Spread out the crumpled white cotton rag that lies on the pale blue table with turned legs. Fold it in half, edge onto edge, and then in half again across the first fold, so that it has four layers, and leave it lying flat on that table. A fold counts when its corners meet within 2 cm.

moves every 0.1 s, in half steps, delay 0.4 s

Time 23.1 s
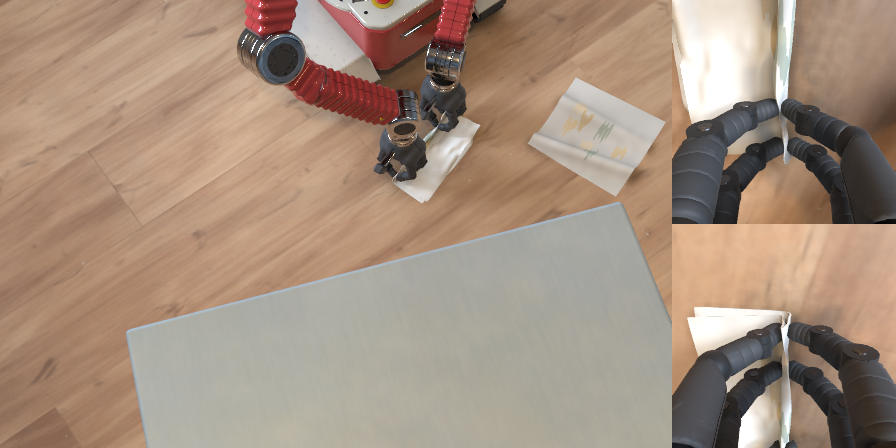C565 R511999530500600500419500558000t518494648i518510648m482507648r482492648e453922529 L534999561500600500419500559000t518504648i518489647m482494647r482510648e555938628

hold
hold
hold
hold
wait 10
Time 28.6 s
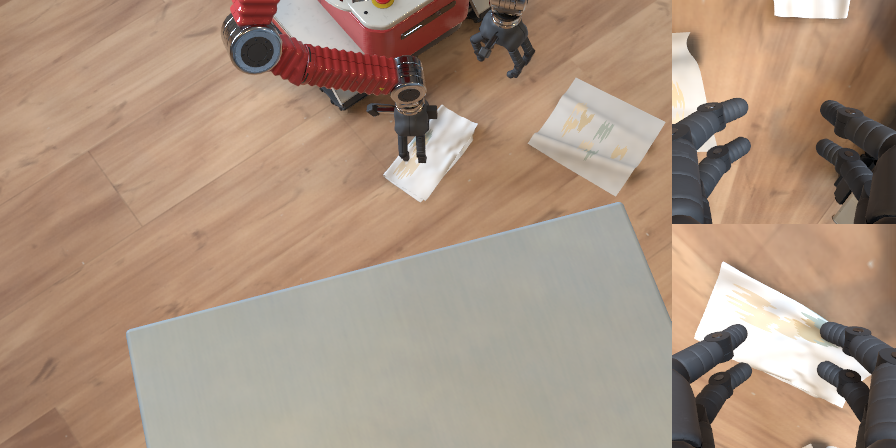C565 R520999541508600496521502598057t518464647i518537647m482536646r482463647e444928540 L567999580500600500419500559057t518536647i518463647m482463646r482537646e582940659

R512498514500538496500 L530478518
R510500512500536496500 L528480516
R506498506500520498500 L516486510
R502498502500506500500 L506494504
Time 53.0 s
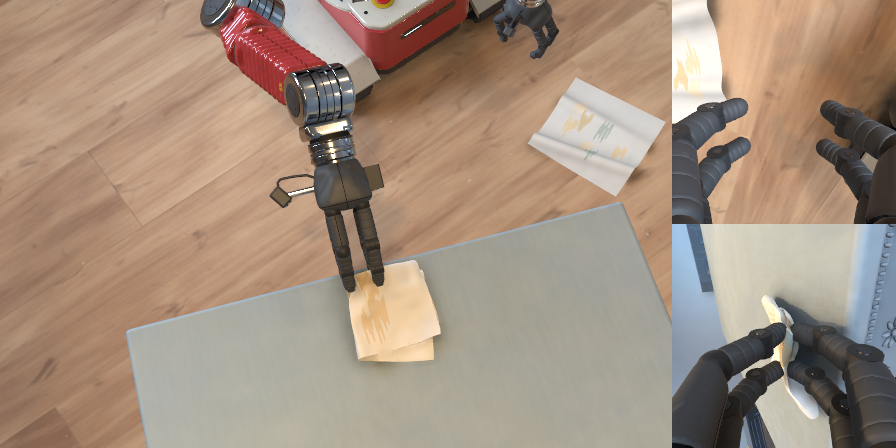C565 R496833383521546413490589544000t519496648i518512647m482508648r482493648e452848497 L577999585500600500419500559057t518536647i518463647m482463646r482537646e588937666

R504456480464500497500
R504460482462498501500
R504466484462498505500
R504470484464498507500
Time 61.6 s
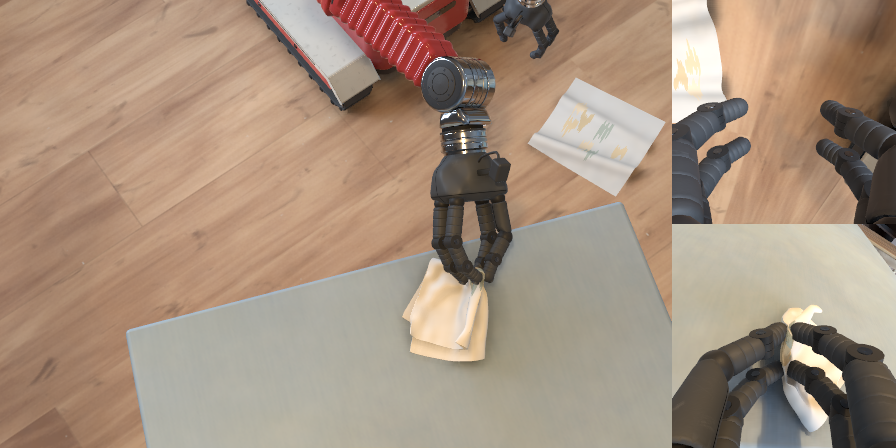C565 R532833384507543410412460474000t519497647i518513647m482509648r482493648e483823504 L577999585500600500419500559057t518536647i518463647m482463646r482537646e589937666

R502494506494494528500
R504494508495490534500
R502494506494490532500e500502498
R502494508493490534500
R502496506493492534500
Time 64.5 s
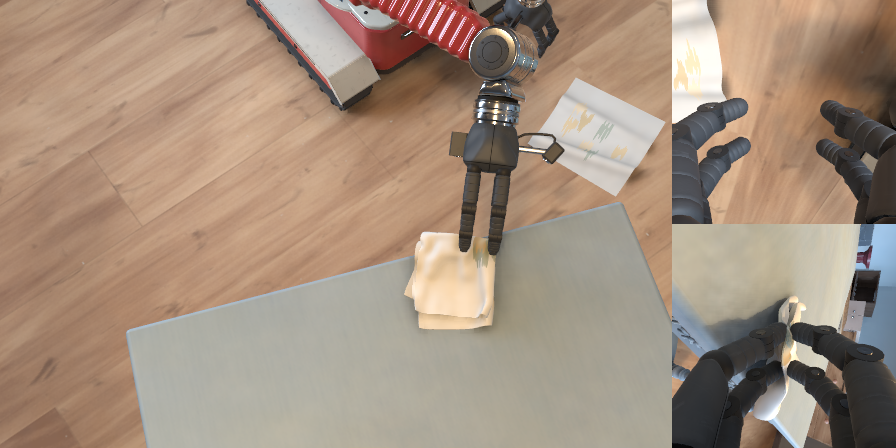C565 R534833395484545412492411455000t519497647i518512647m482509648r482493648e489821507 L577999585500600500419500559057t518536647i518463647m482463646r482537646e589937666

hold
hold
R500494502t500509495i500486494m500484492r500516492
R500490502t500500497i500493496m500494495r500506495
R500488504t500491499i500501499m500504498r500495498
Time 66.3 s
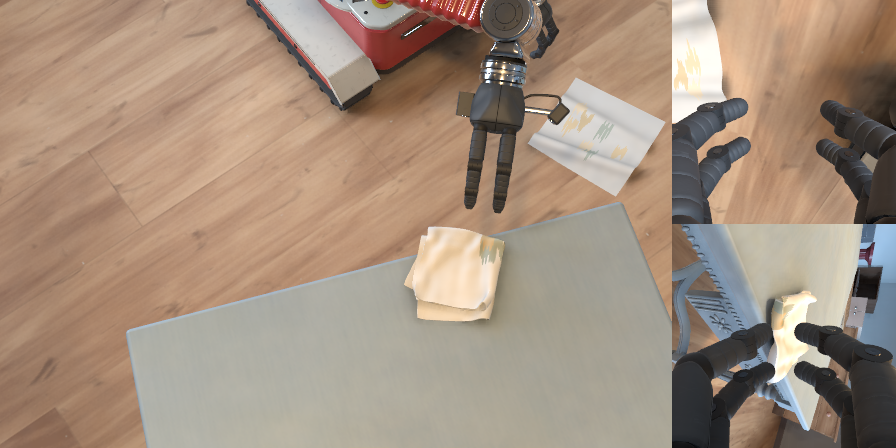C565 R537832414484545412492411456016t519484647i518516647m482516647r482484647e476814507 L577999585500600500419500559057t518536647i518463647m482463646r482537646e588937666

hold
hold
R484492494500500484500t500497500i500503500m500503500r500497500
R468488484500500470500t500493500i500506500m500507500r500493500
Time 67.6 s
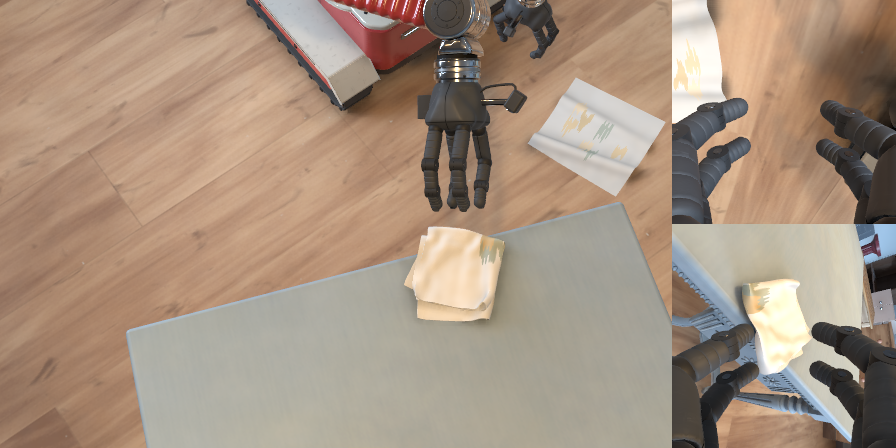C565 R525829407502548412456422456052t519466647i518533647m482533647r482466647e456818504 L577999585500600500419500559057t518536647i518463647m482463646r482537646e589937666

R464498473509504466500
R464498471511504466500
R464498473510504468500
R464498473509504466500
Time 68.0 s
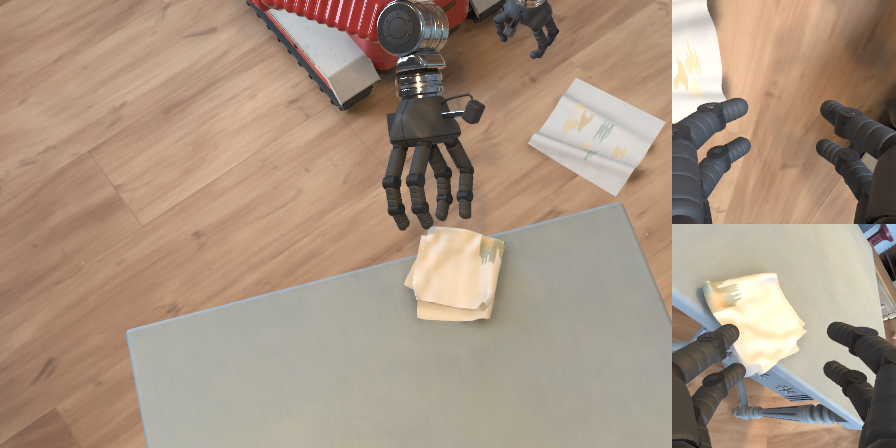C565 R517829401513551415434440455070t519457647i518543647m482543647r482457647e450821503 L577999585500600500419500559057t518536647i518463647m482463646r482537646e589937666

R462498471509506466500
R464498471509506466500
R464500473509504466500
R460500473511504466500
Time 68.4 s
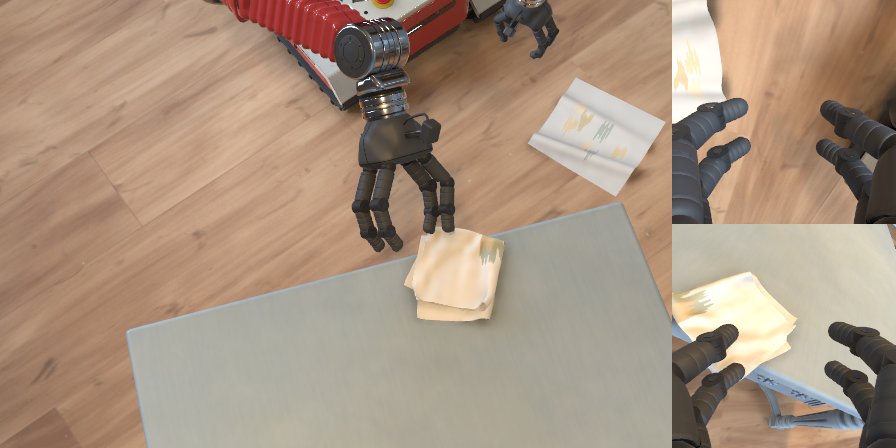C565 R510829395522552418421459453071t519456647i518543647m482543647r482457647e446825503 L577999585500600500419500559057t518536647i518463647m482463646r482537646e588937666

R466498475510504470500
R480496484506502480500
hold
hold
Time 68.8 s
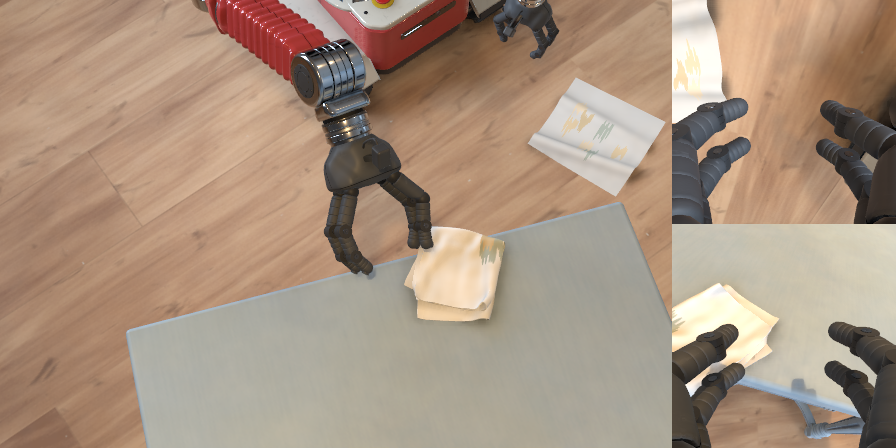C565 R501830388534551421412488455071t519456647i518543647m482543647r482457647e444828502 L577999585500600500419500559057t518536647i518463647m482463646r482537646e588937666

hold
R518492524498508504500t500498500i500502500m500502500r500498500
R539488549498518506500t500495500i500505500m500506500r500494500
R553486567498522508500t500492500i500509500m500509500r500491500e490472510
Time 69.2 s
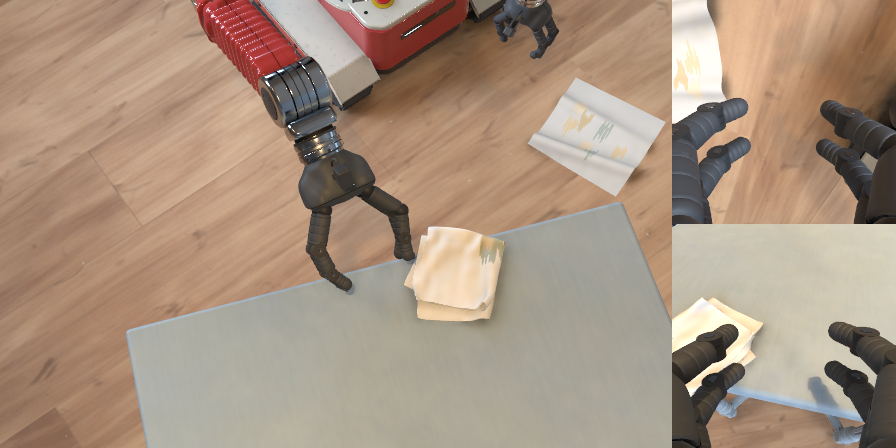C565 R499830386538550422411497455071t519456647i518543647m482543647r482457647e444829501 L577999585500600500419500559057t518536647i518463647m482463646r482537646e589937666

R559492567498524510500t500490500i500511500m500511500r500489500
R569500555498526510500t500489500i500512500m500511500r500489500
R571510537498526508500t500488500i500511500m500511500r500488500
R558514519498520506500t500489500i500511500m500511500r500488500
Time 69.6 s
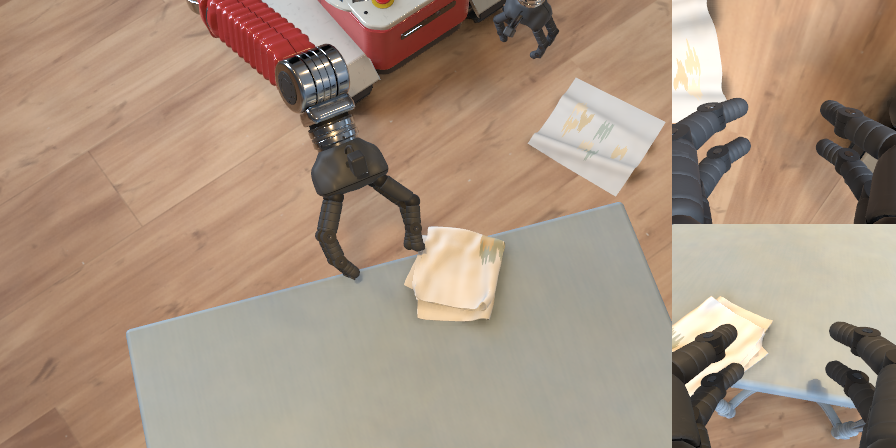C565 R506828394527551418407493465080t519452647i518548647m482548647r482452647e442826503 L577999585500600500419500559057t518536647i518463647m482463646r482537646e588937666

R542510513498514506500t500490500i500511500m500512500r500488500
R522504508t500490500i500512500m500512500r500489500
Rt500492500r500492500
hold
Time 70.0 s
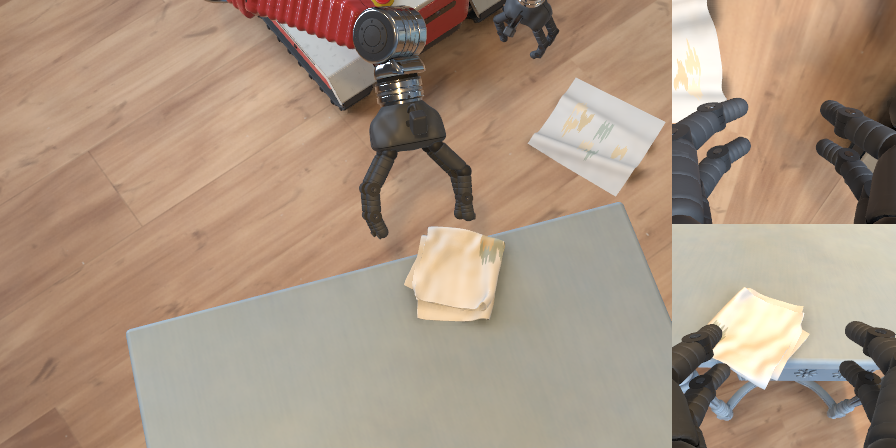C565 R520830403509550414403487482108t519437647i518562647m482562647r482438647e452822503 L577999585500600500419500559057t518536647i518463647m482463646r482537646e588937666

R498496500500500500500i500501500m500501500r500499500
R498498498
R500500488498500500500
R500504476
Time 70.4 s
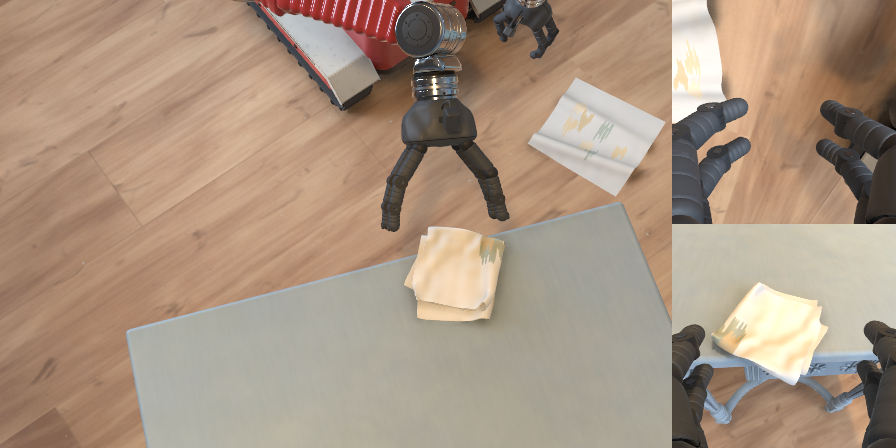C565 R522831403505550414402485485126t519427647i518574647m482574647r482426647e456822502 L577999585500600500419500559057t518536647i518463647m482463646r482537646e588937666

R502504468496500500500
R501500466494500498500
R504496468494500498500
R504496468494500500500
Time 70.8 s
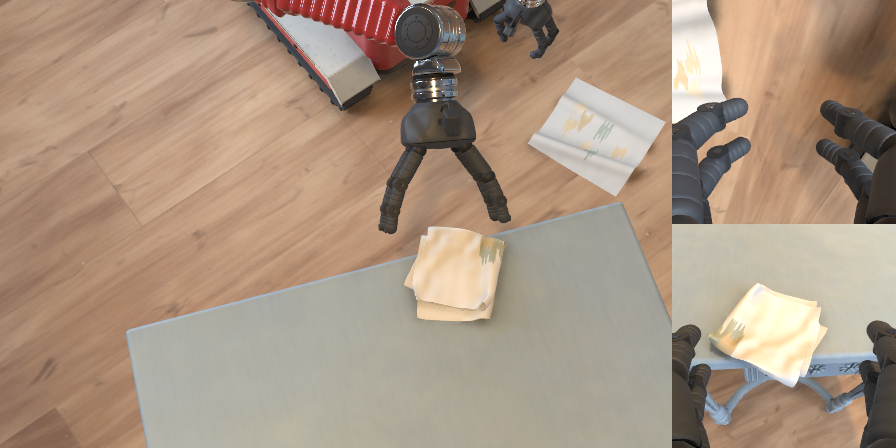C565 R522832400505549413402485485126t519426647i518574647m482574647r482426647e457822502 L577999585500600500419500559057t518536647i518463647m482463646r482537646e588937666

R506496470494500500500
R504496472494500500500
R504496472494500500500
R504496476
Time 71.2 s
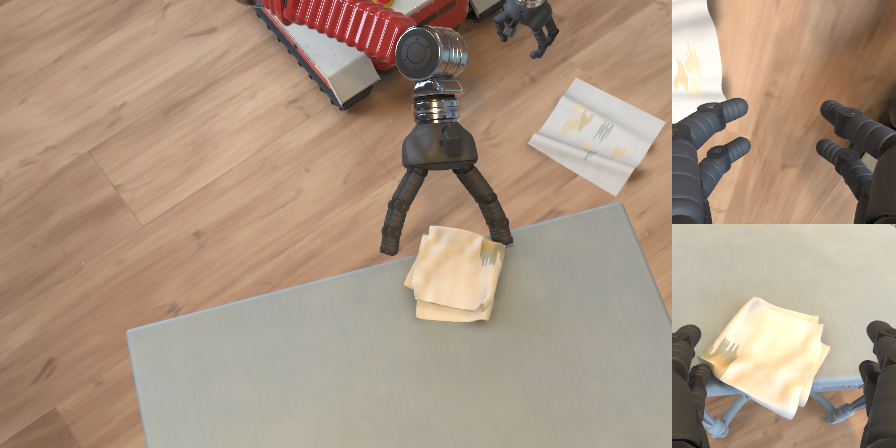C565 R523833394505547412402485486126t519426647i518574647m482574647r482426647e463824501 L577999585500600500419500559057t518536647i518463647m482463646r482537646e588937666

R502496486496500498500
hold
hold
R500496502500500500500
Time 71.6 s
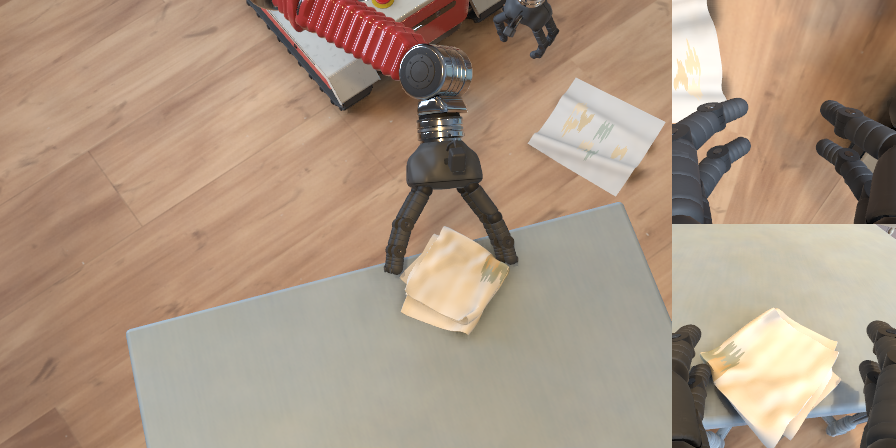C565 R524833387505543410402484487126t519426647i518574647m482574647r482426647e470826501 L577999585500600500419500559057t518536647i518463647m482463646r482537646e588937666

hold
R498496498
R496496486494500500500
R494496472490500500500
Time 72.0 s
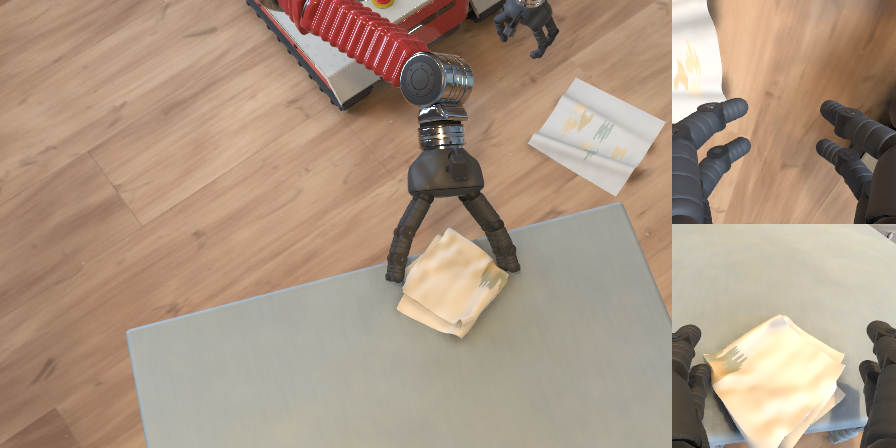C565 R524833386506542410402484487126t519426647i518574647m482574647r482426647e470826501 L577999585500600500419500559057t518536647i518463647m482463646r482537646e588937666

R489498466488500498500
R489496466486500498500
R485498466486500500500
R488496470488498500500
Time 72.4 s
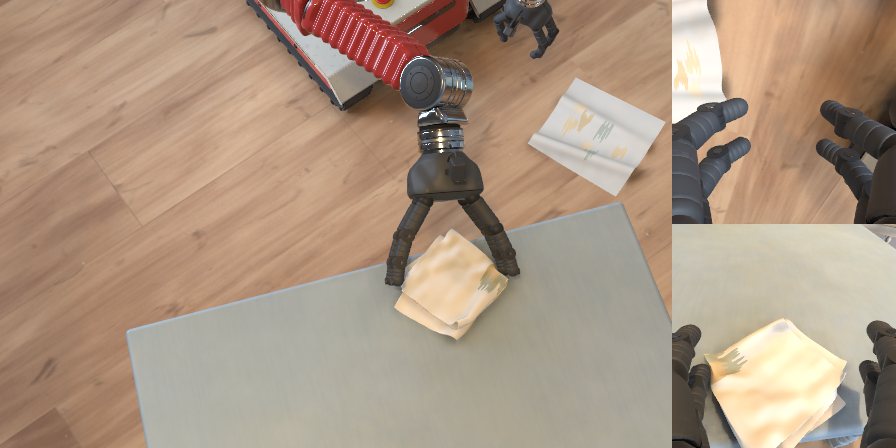C565 R523833381505538408402484488126t519426647i518574647m482574647r482426647e472827501 L577999585500600500419500559057t518536647i518463647m482463646r482537646e588937666

R486496472490498498500
R486494478492498498500
R486482506502498500500
R487468538516496500500
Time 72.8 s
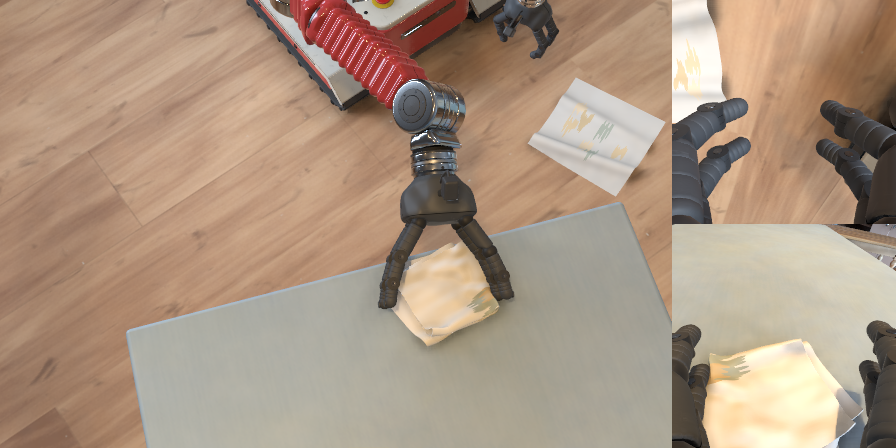C565 R521832375506530405402483488126t519426647i518574647m482574647r482426647e476831500 L577999585500600500419500559057t518536647i518463647m482463646r482537646e588937666

R471464554524496498500
R455476555528494496500
R453484547526492496500
R461484543522492496500
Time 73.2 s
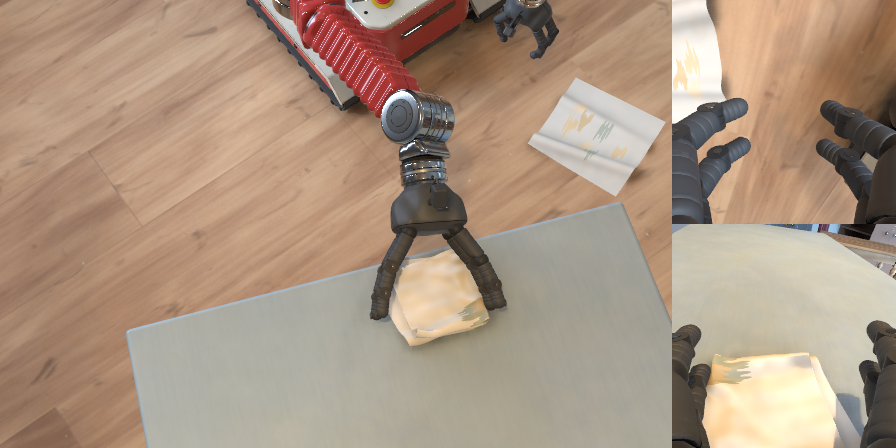C565 R518828378509535407402485485126t519426647i518574647m482574647r482426647e472829500 L577999585500600500419500559057t518536647i518463647m482463646r482537646e588937666

R478492526
hold
R500498502502500500500
R498496500
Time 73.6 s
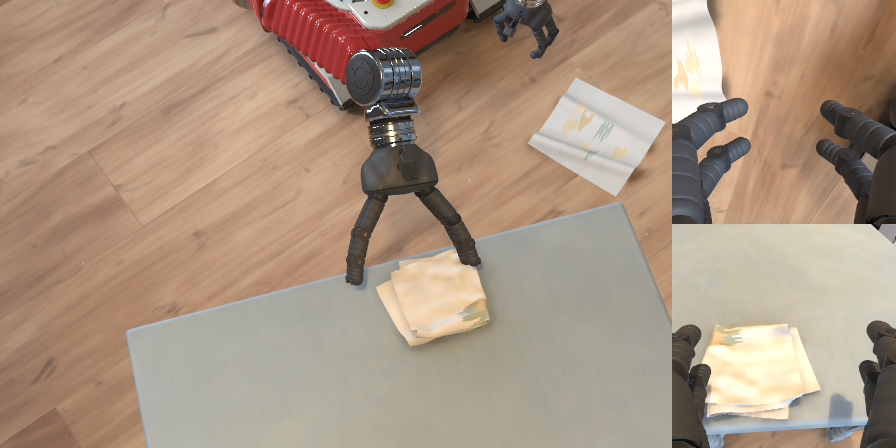C565 R510826386514548413403490479126t519426647i518574647m482574647r482426647e457824501 L577999585500600500419500559057t518536647i518463647m482463646r482537646e589937666

hold
R502498502
R518504502508494492500
R532512500516488484500
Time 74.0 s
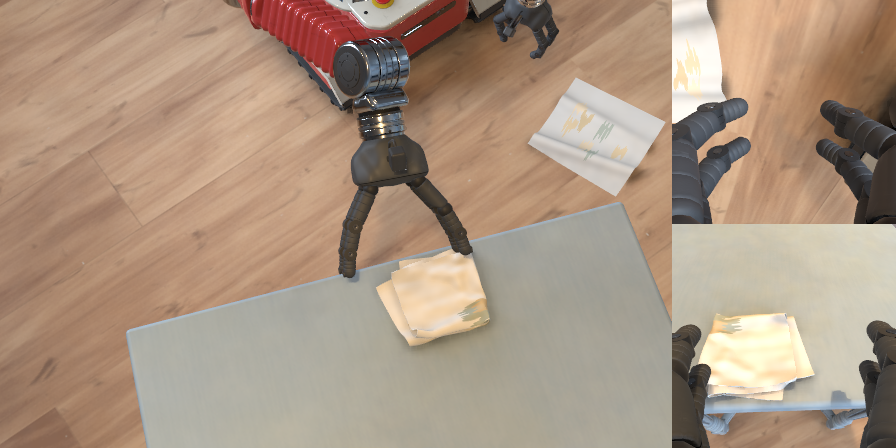C565 R509826388515550415403491478126t519426647i518574647m482574647r482426647e456824501 L577999585500600500419500559057t518536647i518463647m482463646r482537646e588937666

R538516499518484480500
R534516499516484480500
R524516500510490488500
R516518500
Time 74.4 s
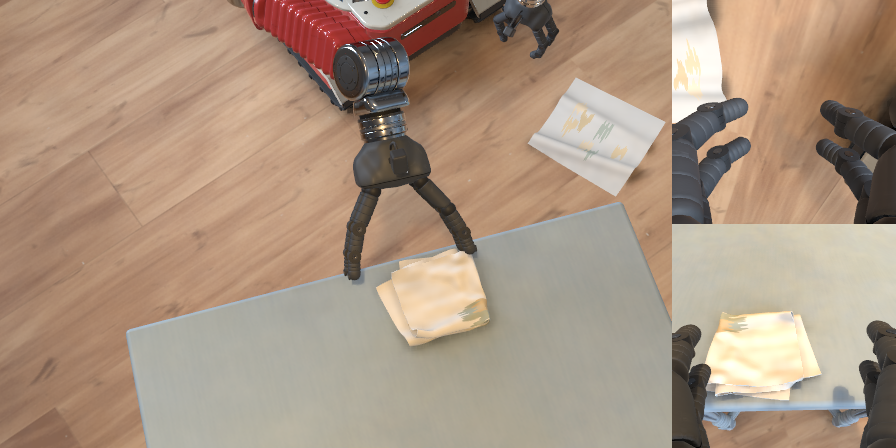C565 R513828388521554418404498474126t519426647i518574647m482574647r482426647e460825501 L577999585500600500419500559057t518536647i518463647m482463646r482537646e588937666

R508516500
R502514500
R502508502
hold
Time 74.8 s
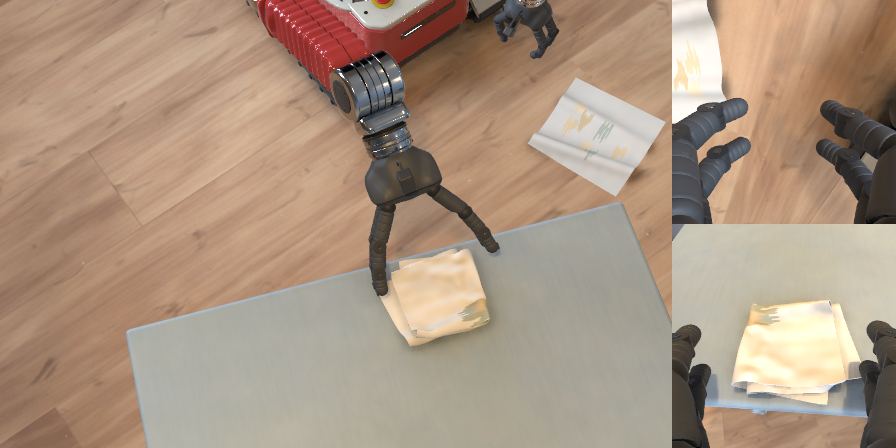C565 R519833387533557425406510467126t519426647i518574647m482574647r482426647e465827500 L577999585500600500419500559057t518536647i518463647m482463646r482537646e588937666

R502500508
R504500514m500499500
R506500518
R506500518
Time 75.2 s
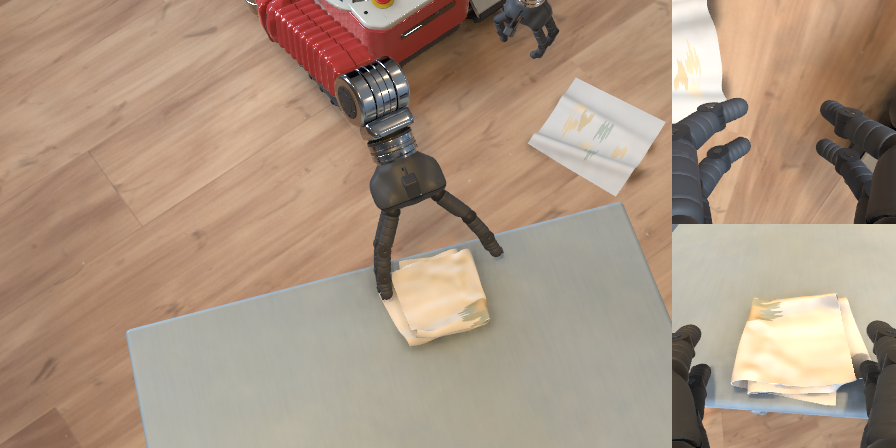C565 R520835387532557425406509467126t519426647i518574647m482575647r482426647e464828500 L577999585500600500419500559057t518536647i518463647m482463646r482537646e588937666

R506500518
R506500518m500498501
R506498518m500497501e484492504
R508498516e490490502
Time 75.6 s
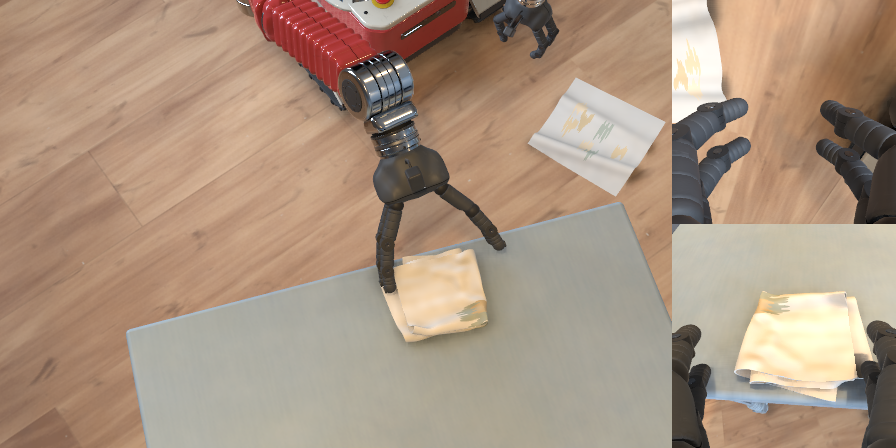C565 R521835390532557425406509467126t519426647i518574647m482575646r482426647e460828500 L577999585500600500419500559057t518536647i518463647m482463646r482537646e588937666

R504498510e496500498
Rm500497501e498504498
hold
hold
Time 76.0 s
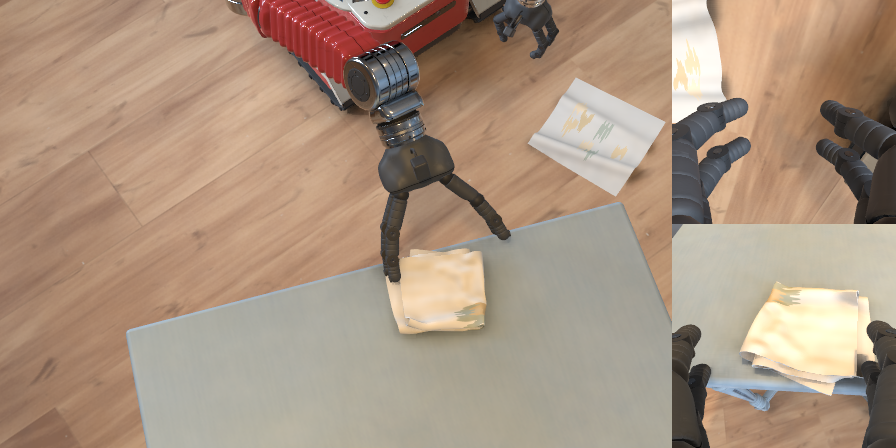C565 R523835394532557425406509467126t519426647i518574647m482575646r482426647e457827500 L577999585500600500419500559057t518536647i518463647m482463646r482537646e588937666

R506500496
R512500492
R516500490
R514500490
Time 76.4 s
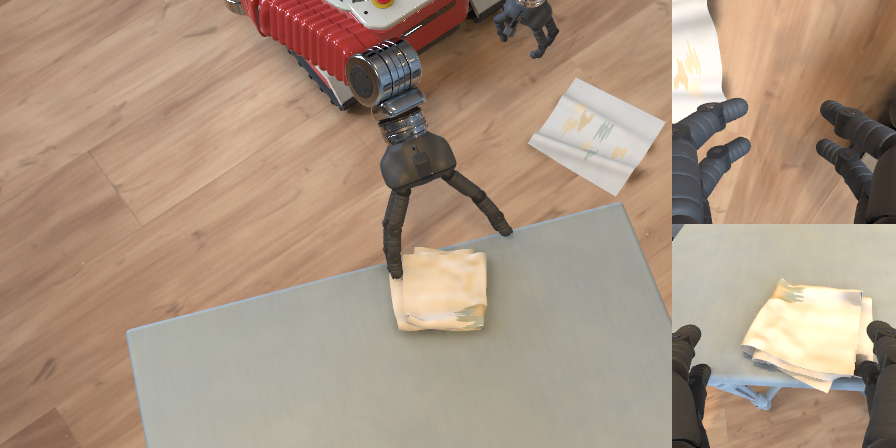C565 R523835394532557425406509467126t519426647i518574647m482574646r482426647e457827500 L577999585500600500419500559057t518536647i518463647m482463646r482537646e588937666

R510500494
R504496498
R498482500
R496470502
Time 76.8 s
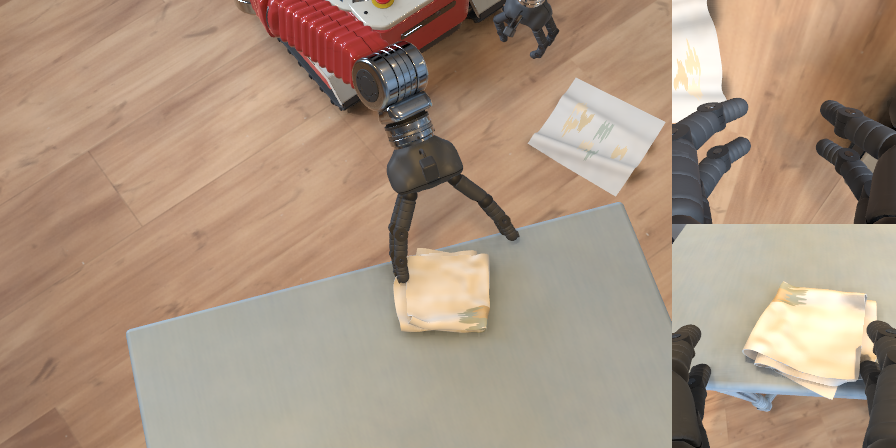C565 R526835392532557425406509467126t519426647i518574647m482574646r482426647e462827500 L577999585500600500419500559057t518536647i518463647m482463646r482537646e588937666

R496472504500500498500m500500501
Rm500501500
hold
hold
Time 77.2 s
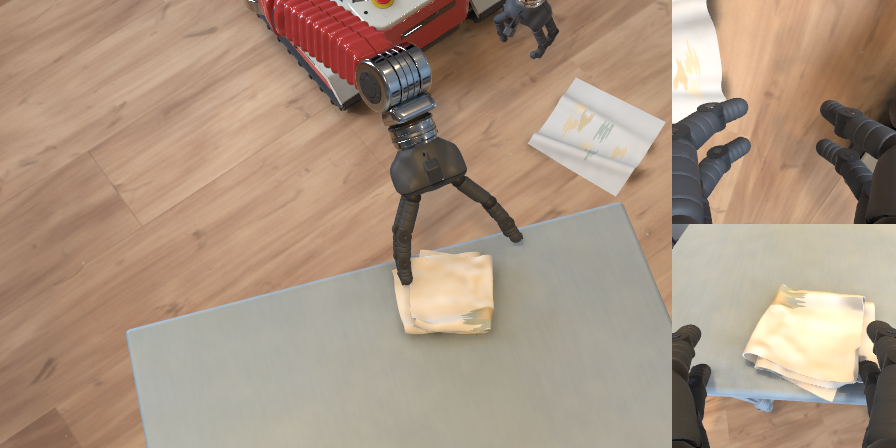C565 R526831392533557425406510467126t519426647i518574647m482572647r482426647e464826501 L577999585500600500419500559057t518536647i518463647m482463646r482537646e588937666

hold
hold
R478486502498492502500t500503500i500497500m500497500r500503500
R458476505494482506500t500507500i500493500m500494500r500507500
R448478507494476506500t500510499i500490499m500491499r500510499
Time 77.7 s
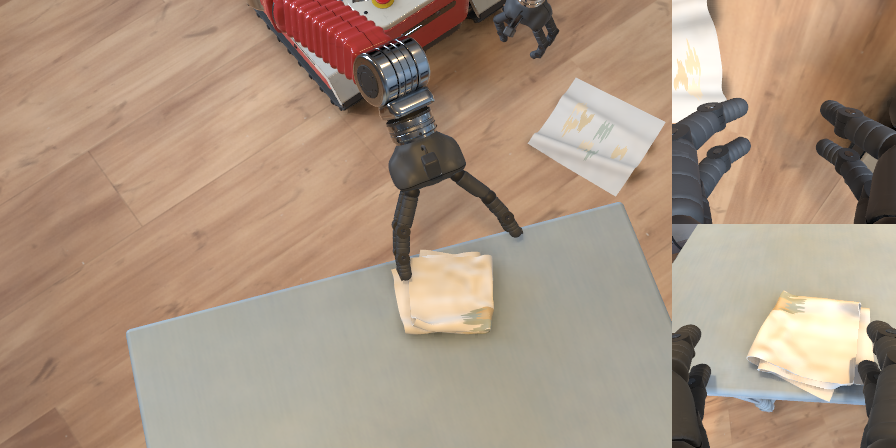C565 R526831392533557425406510467126t519426647i518574647m482573647r482426647e464825501 L577999585500600500419500559057t518536647i518463647m482463646r482537646e588937666

R456490507494476508500t500510499i500490499m500490499r500510499
R458498505494478508500t500509499i500490499m500490499r500510499
R462498505494482506500t500507500i500490500m500490500r500510500
R478498502498488502500t500506500i500489500m500490500r500511500
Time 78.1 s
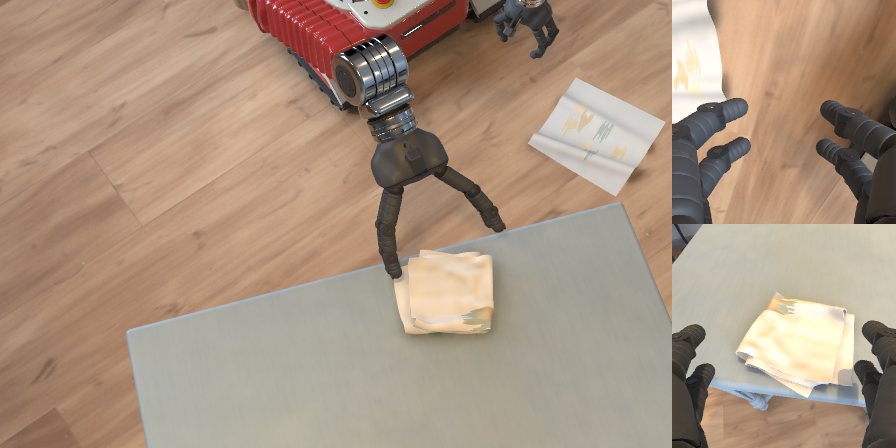C565 R518828393540556428411505455114t519435647i518565647m482565647r482435647e457825501 L577999585500600500419500559057t518536647i518463647m482463646r482537646e588937666

R492498502500496500500t500506500i500489500m500489500r500511500
Rt500506500i500489500m500488500r500512500
Rt500507500i500489500m500488500r500512500
R498496500t500508500i500488500m500488500r500512500
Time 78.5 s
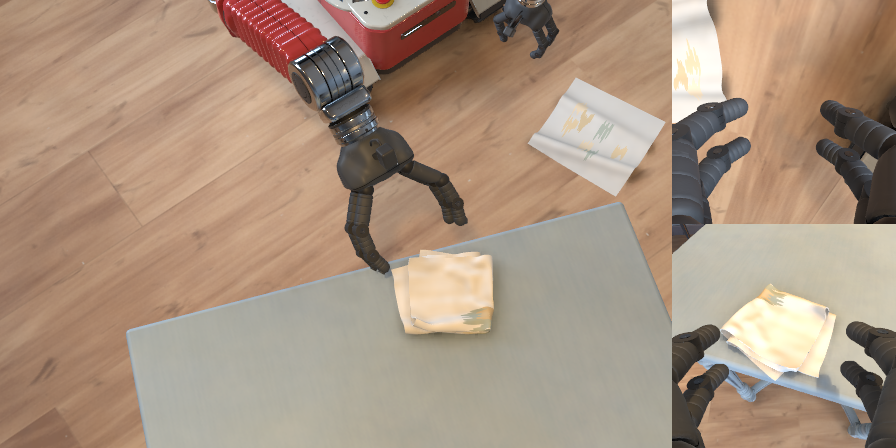C565 R512828394546556431416500445095t519443647i518554647m482554647r482446646e449828501 L577999585500600500419500559057t518536647i518463647m482463646r482537646e588937666

Rt500508500i500488500m500488500r500512500
Rt500509500i500488500m500488500r500512500
Rt500509500i500488500m500488500r500512500
R500498500500498500500t500509500i500495500m500495500r500505500
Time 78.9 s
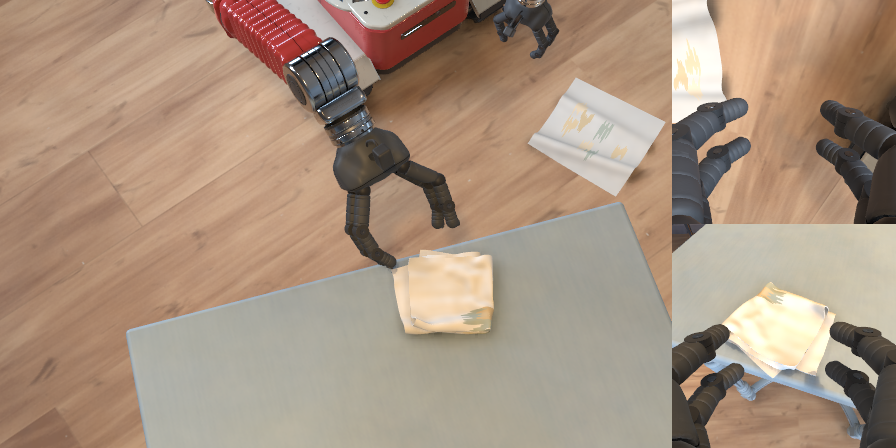C565 R512828394546556431416500445073t519452647i518541646m482540647r482460646e449828501 L577999585500600500419500559057t518536647i518463647m482463646r482537646e588937666

R500502496500496500500t500510500i500495500m500495500r500505500
R500504494500494500500t500510500i500497500
R500504494500494500500t500501500m500497500r500503500
R498504496500496500500t500508498i500484496m500485496r500515496
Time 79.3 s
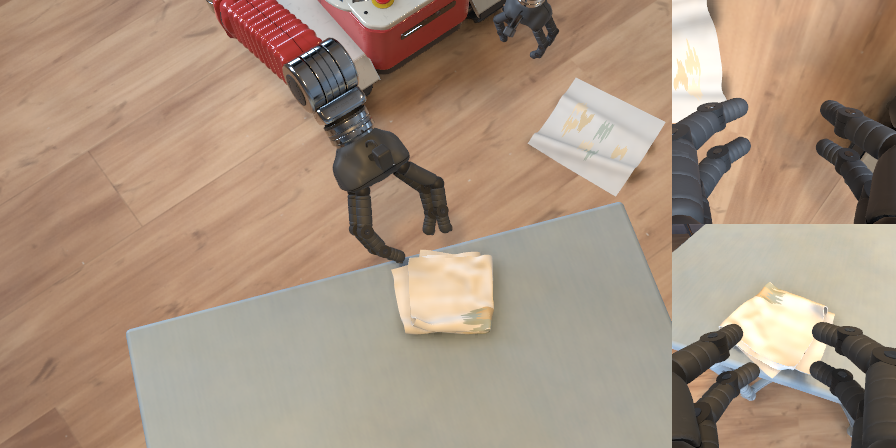C565 R512828394546556431417500445049t519463647i518528647m482528647r482473646e450828501 L577999585500600500419500559057t518536647i518463647m482463646r482537646e588937666

R498504496500496500500t500502500i500499500m500499500r500501500
R498504496500496500500t500504501r500498501
R500504496500494500500t500501501m500507502r500493502
R500504494
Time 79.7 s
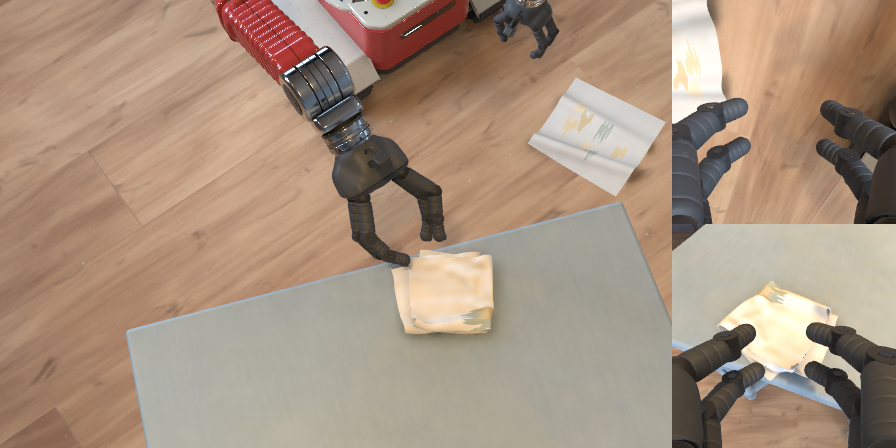C565 R512830392549556433419500441036t519470646i518523646m482523646r482478646e452829500 L577999585500600500419500559057t518536647i518463647m482463646r482537646e588937666

R500504494500496500500
hold
R498498500498498500500
hold
